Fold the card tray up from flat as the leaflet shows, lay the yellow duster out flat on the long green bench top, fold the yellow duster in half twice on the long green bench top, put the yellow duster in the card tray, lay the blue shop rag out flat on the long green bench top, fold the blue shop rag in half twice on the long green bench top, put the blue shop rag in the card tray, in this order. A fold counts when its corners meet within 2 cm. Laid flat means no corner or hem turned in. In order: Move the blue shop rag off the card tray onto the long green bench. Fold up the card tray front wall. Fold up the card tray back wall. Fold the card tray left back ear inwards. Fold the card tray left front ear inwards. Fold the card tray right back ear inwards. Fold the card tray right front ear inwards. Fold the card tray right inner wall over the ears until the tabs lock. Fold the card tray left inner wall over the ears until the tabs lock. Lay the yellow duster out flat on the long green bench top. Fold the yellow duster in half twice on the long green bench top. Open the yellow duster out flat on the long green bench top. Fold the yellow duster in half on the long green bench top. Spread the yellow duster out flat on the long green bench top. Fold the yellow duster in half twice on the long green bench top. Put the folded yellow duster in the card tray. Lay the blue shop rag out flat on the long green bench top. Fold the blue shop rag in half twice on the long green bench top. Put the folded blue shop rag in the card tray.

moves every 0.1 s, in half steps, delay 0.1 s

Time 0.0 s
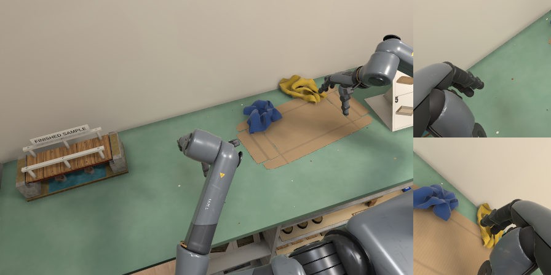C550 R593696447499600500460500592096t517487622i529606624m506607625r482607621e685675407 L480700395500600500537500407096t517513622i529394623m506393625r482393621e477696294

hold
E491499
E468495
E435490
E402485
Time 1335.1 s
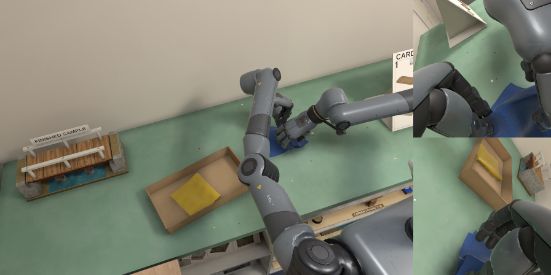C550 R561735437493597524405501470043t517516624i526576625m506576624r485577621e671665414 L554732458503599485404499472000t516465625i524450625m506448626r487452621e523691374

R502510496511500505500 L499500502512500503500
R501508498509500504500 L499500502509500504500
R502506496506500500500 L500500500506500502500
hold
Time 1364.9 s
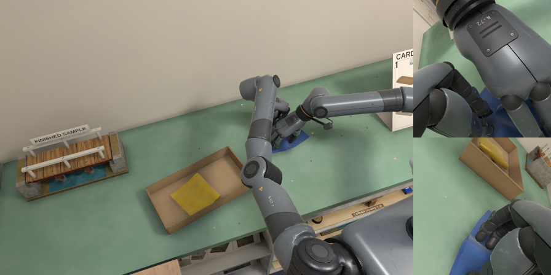C550 R557749446495599509406499467042t517518623i526576624m506576624r485576621e660676419 L552741464501600496404500473000t516465625i524450625m506448626r487452621e525694374

R500512500
R503514499
hold
R502510501
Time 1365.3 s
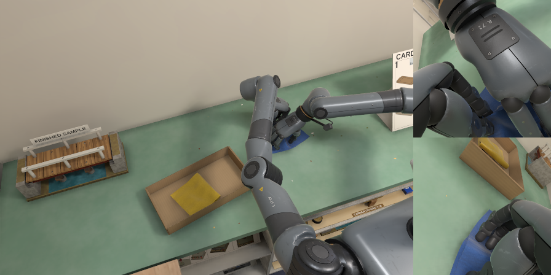C550 R557750446495599510406498467042t517517623i526576624m506576624r485576621e659676419 L552741464501600496404500473000t516465625i524450625m506448626r487452621e525694374

Ri500500501
hold
hold
hold
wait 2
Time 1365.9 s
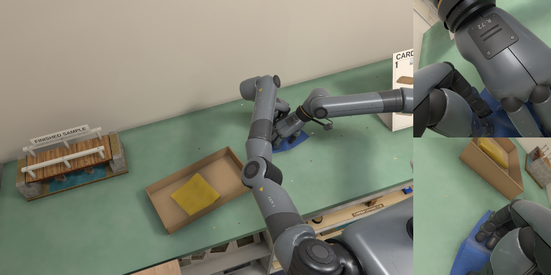C550 R557750446495599509406498467042t517517623i526575625m506576624r485576621e660677419 L552741464501600496404500473000t516465625i524450625m506448626r487452621e525694374

R498510499t500505500i499494500m500496500r500495500
R494510498
R491510496m500496500r500495500
R491510496t500504500i500495500m500496500r500495500
Rt500504500m500496500r500496500
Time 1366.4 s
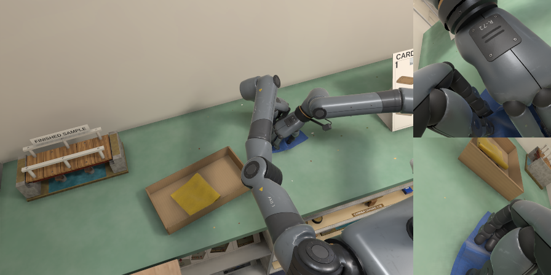C550 R555750446495599509406498467033t516521623i526570625m506572624r485572621e659677419 L552741464501600496404500473000t516465625i524450625m506448626r487452621e525694374

Rm500496500
Rt501501500m500501500r500498500
Rt501505499i500496499m500499500r501494500
Rt501511497i499493498m500498499
